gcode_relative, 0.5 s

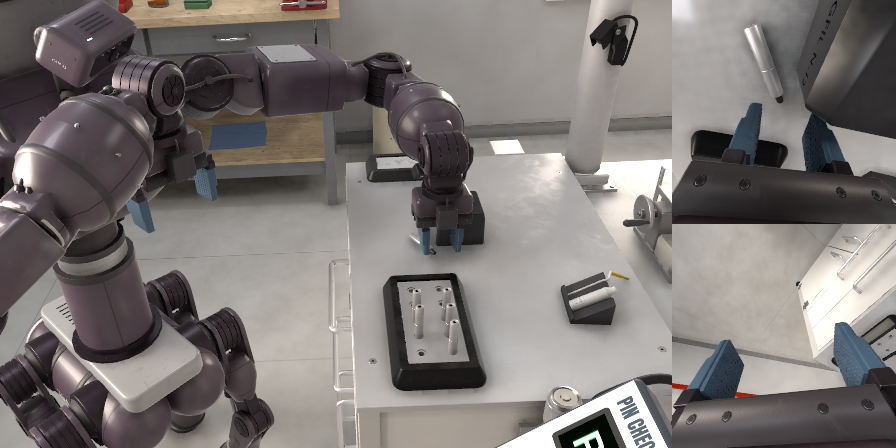R 459 -18 245, 0 0 -100, 0 100 0, 94. L 624 381 38, 3 -2 -100, 65 76 0, 44. Camera 1174 -391 724, -60 57 -56, 71 70 -5

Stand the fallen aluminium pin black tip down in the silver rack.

T1 G91 G1 X0.0 Y0.1 Z0.0
T2 G91 G1 X-34.5 Y-23.9 Z12.8 A-1.3 B-2.6 C10.7 S29.1
